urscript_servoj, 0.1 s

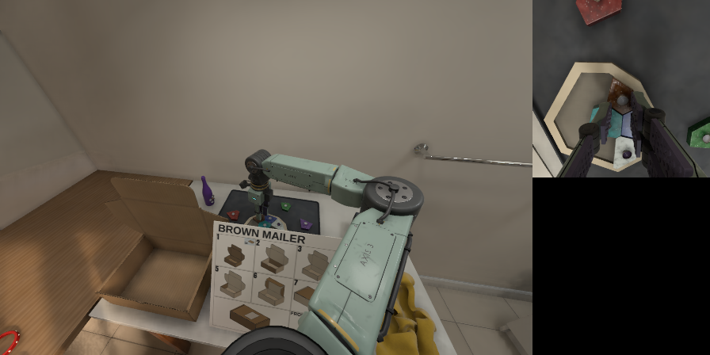R joints 41 100 -96 103 -81 82 -7, 721 84 803, -1 -1 -100, 93 -38 0, 22. Torso joints 618. Base. Camera 242 10 1361, 79 8 -61, 11 -99 0
servoj([0.7220, 1.7502, -1.6826, 1.7973, -1.4172, 1.4308, -0.1295])
rq_move(209)
set_torso([0.618])
set_base([0.000, 0.000, 0.0000])

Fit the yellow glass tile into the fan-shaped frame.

servoj([0.7772, 1.7668, -1.6790, 1.8403, -1.4056, 1.4239, 0.0046])
set_base([0.000, 0.000, -0.0001])
